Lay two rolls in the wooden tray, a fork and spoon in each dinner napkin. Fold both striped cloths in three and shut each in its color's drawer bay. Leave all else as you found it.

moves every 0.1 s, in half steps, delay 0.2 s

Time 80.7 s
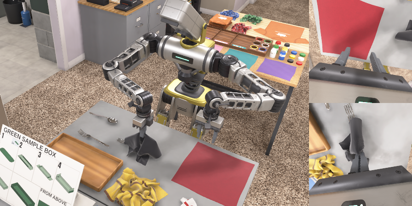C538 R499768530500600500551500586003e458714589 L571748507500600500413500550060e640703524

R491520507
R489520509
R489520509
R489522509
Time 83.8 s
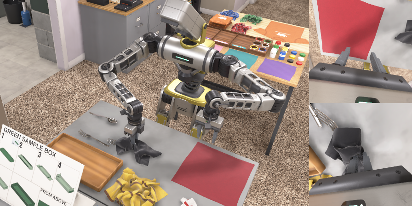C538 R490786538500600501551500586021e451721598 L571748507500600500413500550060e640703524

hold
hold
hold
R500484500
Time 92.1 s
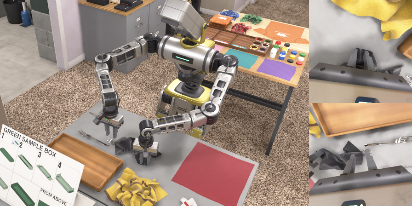C538 R462769530500600501410500544030e446710600 L504790506500600500402500522020e573723523

hold
hold
L500508503500500500495
L498508501
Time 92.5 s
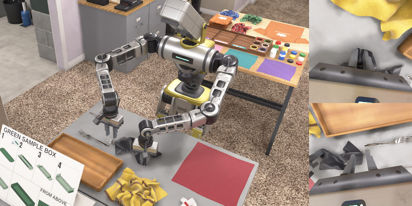C538 R462769530500600501410500544030e446710600 L504790506500600501402500522016e573723523

hold
hold
L500508503500500500497
L498508501
hold
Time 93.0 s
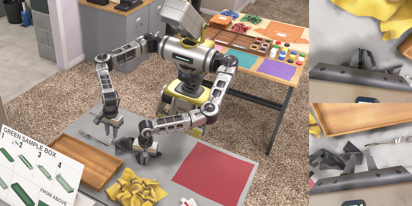C538 R462769530500600500410500544030e446710600 L503790507500600500402500522007e573723523

hold
L498506501502500499497
hold
L498508501
hold
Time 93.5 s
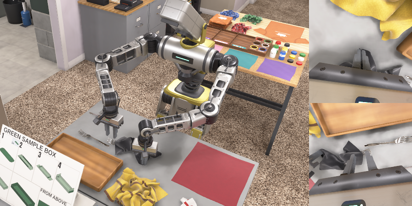C538 R462769530500600501410500544030e446710600 L503790507500600500402500522002e572723523

L500508503
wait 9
L500506503
hold
L498508501
hold
L501508502
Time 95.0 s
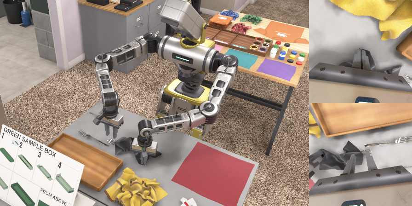C538 R462769530500600501410500544030e446710600 L503790507500600500402500522002e572723524

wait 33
L501506502
hold
L501508502
hold
hold
hold
hold
hold
hold
hold
hold
hold
hold
hold
hold
hold
hold
hold
hold
R505506493500494500500 L503504500
R510512487500486500500 L503498500
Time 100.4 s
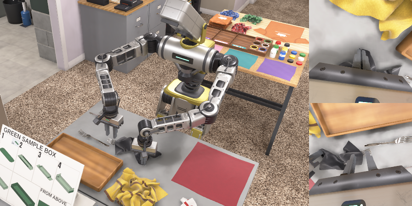C538 R462769530500600501410500544030e446710600 L503790507500600500402500522002e572723524

R518520481500476500500 L504488499
R522526480500472500500 L508480497
R524530479500474500500 L512478493500502500500
R522532480500478500503 L515478490500504500500
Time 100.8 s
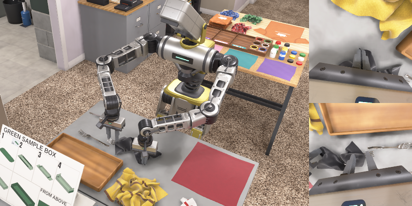C538 R466773526500600501404500529030e450712596 L504787507500600501402500522002e573722523

R519534482500484500500 L524480489500510500500
R517534486500486500494 L533484490500518500500
R514532489498490501500 L538486487500522500500
R508526491498494501500 L538488487500524500500
